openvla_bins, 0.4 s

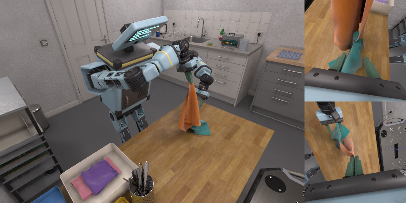R 224 -118 967, 35 86 38, 65 7 -76, 2. L 309 32 1195, -40 91 2, -72 -33 61, 55. Base. Camera 1651, -4 -84 -54

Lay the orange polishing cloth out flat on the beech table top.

128 128 128 128 128 128 0 128 130 130 130 125 119 136 128 128 128
